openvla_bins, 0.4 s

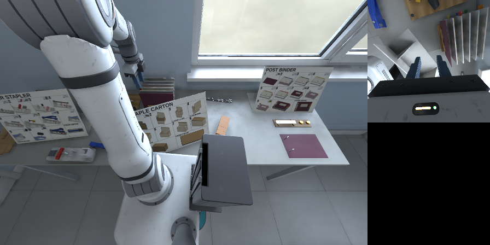R -215 -196 674, -1 53 85, 19 -83 52, 36. Base. Head -85 58. Camera 793, 0 -53 -85

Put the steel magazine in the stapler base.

195 108 141 128 145 154 84 128 128 128 128 128
